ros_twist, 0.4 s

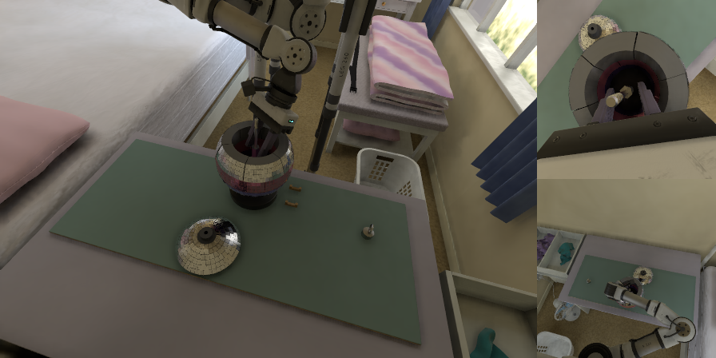R 628 -21 180, 36 -27 -89, -60 -80 0, 40. Base. Camera 1069 97 604, -64 -12 -76, -26 96 7

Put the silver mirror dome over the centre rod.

twist: {linear: {x: 0.000, y: 0.003, z: 0.026}, angular: {x: 0.00, y: 0.00, z: 0.00}}
gripper: {position: 0.040}
cmd_vel: {linear: {x: 0.000, y: 0.000}, angular: {z: 0.000}}
